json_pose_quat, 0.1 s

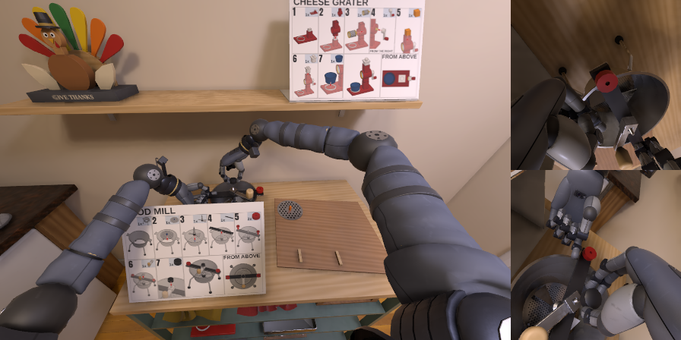R 637 -151 227, 0 0 -100, 40 92 0, 20, tips 15 27 124, 23 62 125, 7 61 125, -10 43 56, -22 42 51. L 618 -69 199, -5 -97 -22, -11 -22 97, 0, tips 21 -44 81, 17 -48 125, 6 -43 75, -10 -40 66, -22 -39 60. Base. Camera 131 -34 641, 75 -31 -58, -39 -92 0
{"right": {"position": [0.637, -0.151, 0.227], "rotation": [0.001, -0.203, -0.979, 0.000], "gripper": 0.020, "thumb": [0.015, 0.027, 0.124], "index": [0.023, 0.062, 0.125], "middle": [0.007, 0.061, 0.125], "ring": [-0.010, 0.043, 0.056], "little": [-0.022, 0.042, 0.051]}, "left": {"position": [0.618, -0.069, 0.199], "rotation": [0.622, 0.780, -0.061, 0.015], "gripper": 0.000, "thumb": [0.021, -0.044, 0.081], "index": [0.017, -0.048, 0.125], "middle": [0.006, -0.043, 0.075], "ring": [-0.010, -0.040, 0.066], "little": [-0.022, -0.039, 0.060]}, "base": [0.000, 0.000, 0.000]}

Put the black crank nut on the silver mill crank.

{"right": {"position": [0.635, -0.150, 0.222], "rotation": [0.000, -0.203, -0.979, 0.000], "gripper": 0.005, "thumb": [0.015, 0.041, 0.120], "index": [0.023, 0.057, 0.123], "middle": [0.006, 0.053, 0.121], "ring": [-0.011, 0.044, 0.055], "little": [-0.021, 0.041, 0.052]}, "left": {"middle": [0.006, -0.044, 0.075], "ring": [-0.010, -0.040, 0.067]}}
